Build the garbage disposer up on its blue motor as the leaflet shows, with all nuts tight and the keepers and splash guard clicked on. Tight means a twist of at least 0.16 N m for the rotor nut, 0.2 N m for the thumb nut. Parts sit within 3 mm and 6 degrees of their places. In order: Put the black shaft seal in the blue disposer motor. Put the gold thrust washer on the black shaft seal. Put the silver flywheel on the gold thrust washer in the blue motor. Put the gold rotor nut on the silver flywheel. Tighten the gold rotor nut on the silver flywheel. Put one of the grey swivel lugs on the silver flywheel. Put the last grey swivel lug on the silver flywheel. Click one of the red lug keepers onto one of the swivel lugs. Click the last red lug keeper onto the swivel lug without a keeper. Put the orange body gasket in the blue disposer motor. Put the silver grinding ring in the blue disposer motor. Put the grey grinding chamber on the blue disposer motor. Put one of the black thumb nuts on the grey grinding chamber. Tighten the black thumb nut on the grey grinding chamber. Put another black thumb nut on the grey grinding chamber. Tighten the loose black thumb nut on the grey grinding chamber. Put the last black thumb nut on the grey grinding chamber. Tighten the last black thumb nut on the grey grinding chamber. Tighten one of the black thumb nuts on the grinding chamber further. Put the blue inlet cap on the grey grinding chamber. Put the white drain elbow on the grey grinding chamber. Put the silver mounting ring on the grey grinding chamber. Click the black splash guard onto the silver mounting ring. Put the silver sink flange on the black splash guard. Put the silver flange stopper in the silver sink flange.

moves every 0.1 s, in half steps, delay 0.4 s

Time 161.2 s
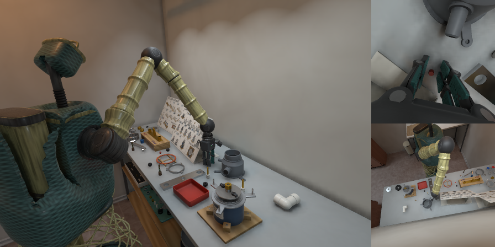C519 R521660539500600500440500420030e452504546

hold
hold
hold
R498496500
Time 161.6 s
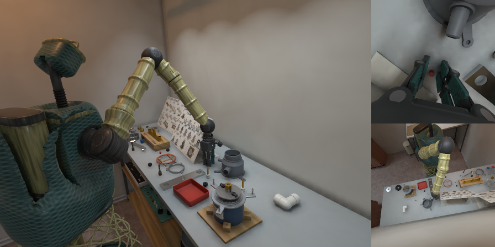C519 R521660539500600500440500420013e451504546

R498482500
R498464500
R498454500
R498458500
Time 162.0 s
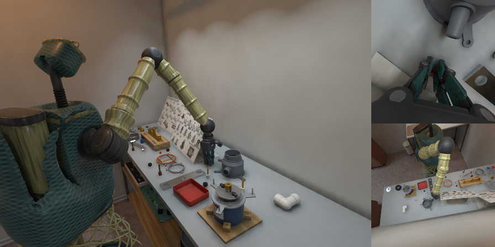C519 R521660539500600500440500420013e451504546

R500474502e478494501
Re490502504
R500500500
hold
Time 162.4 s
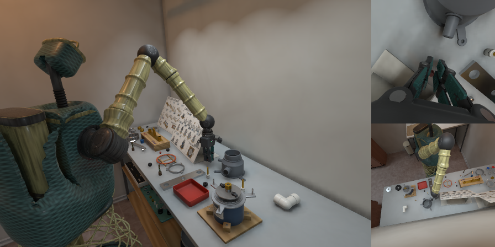C519 R521652539500600500440500420013e446500544

R500496500
R500482498
R502464496
R501440484
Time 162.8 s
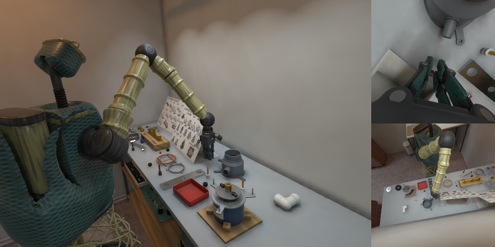C519 R521650539500600500440500420013e444500545

R503424470500502500500e461464478
R507434442e481464469
R514452419500504500500
R517468403
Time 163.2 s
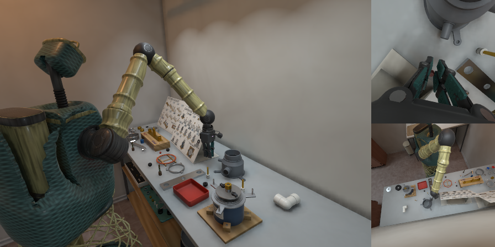C519 R521643538500600500440500420013e440496542

R515474397498504500500
R513478397498504500500
R513480399498504500500e530480459
R513480397498504500500
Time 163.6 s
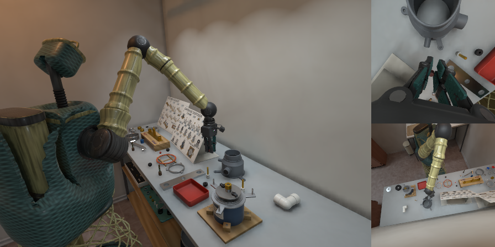C519 R524631522500600501438501422013e440488533

R515478399498504500500
R513478399498504500500
R513480401498504500500
R513480399498504500500
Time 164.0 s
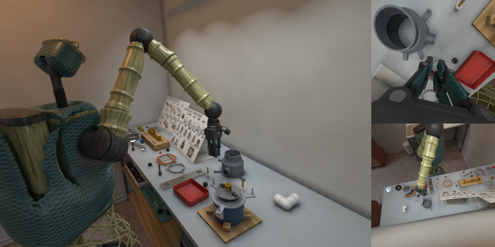C519 R527627499500600501436501423013e447482521

R513480397498504500500e528488455
R513478395498504500500e526490457
R513474397498504500500e524488453
R513474397498504500500e526490451
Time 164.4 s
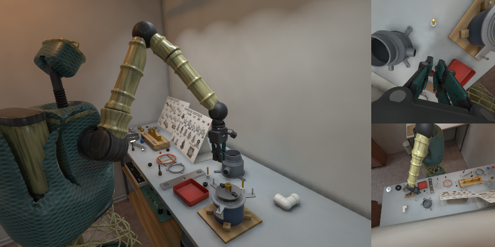C519 R530622477500600501433500425013e454477509

R515478397498504500500e528492451
R517478401498504500500e528496453
R519476401498504500500e526496453
R517478399498504498500e528498449
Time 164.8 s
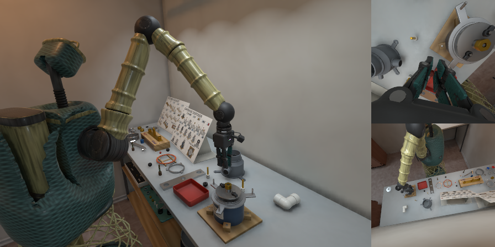C519 R532617457500600501431500427013e458474500

R515486401
R512506419498502500500
R507522444498502500500
R505528472
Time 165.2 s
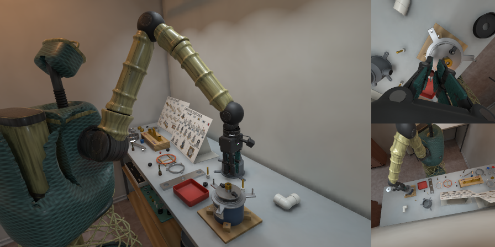C519 R536612433500600501429500430013e465472484

R502522490
R498512500
hold
hold
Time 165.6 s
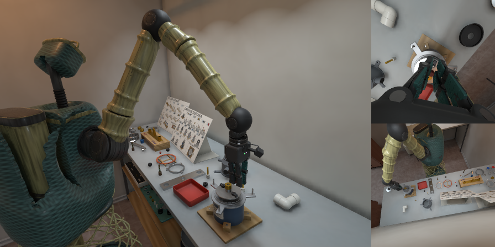C519 R538616420500600501428500430013e472474475

hold
R500498500
hold
hold
hold
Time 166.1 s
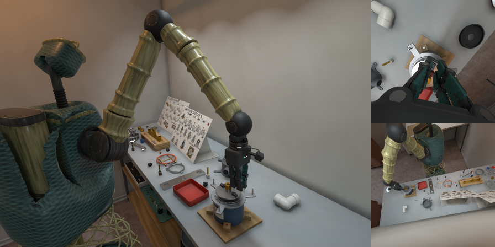C519 R538617419500600500428500431013e473474474

hold
R494520504
R492540506
R496542506
R498532502
R498516502
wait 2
